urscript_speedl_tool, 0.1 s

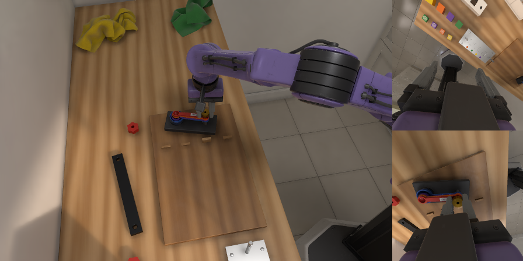R 10 766 595, 0 100 -1, 100 0 2, 24. L 203 503 -16, 0 100 0, -59 0 81, 94. Base. Camera 848, -2 82 57, 100 2 0

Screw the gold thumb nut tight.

speedl(in_tool([-0.004, 0.004, 0.000, 0.04, 0.02, 2.09]), a=5) # right
rq_move(255) # right
speedl(in_tool([0.000, 0.000, 0.000, 0.00, 0.00, 0.00]), a=5) # left
rq_move(0) # left
set_base([0.000, 0.000, 0.00])
